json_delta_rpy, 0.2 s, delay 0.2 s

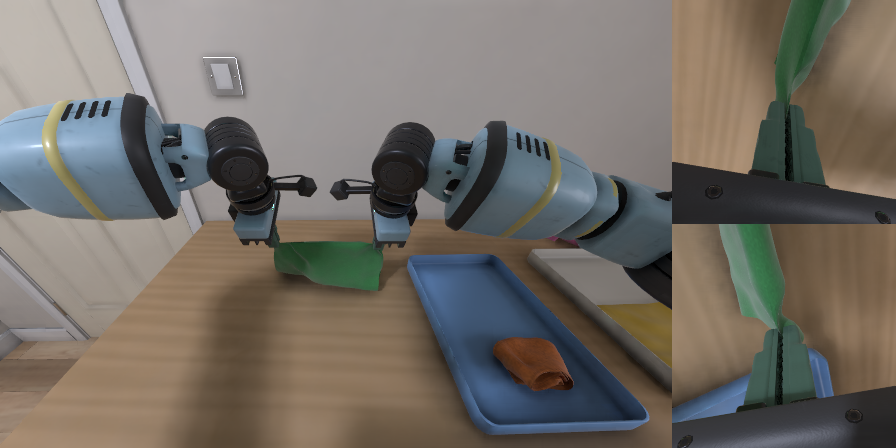R 619 -87 901, 37 0 -93, 93 0 37, 2. L 618 128 908, 38 0 -92, -92 0 -38, 2. Base. Head 0 32. Camera 249 0 1177, 85 0 -53, 0 -100 0

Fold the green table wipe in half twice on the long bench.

{"right": {"position": {"x": -10.7, "y": -1.1, "z": -7.7}, "rotation": {"roll": 0.1, "pitch": -0.1, "yaw": 1.5}, "grip": 0.04}, "left": {"position": {"x": -13.8, "y": -1.0, "z": -11.1}, "rotation": {"roll": 0.4, "pitch": -0.2, "yaw": 1.7}, "grip": 0.04}}
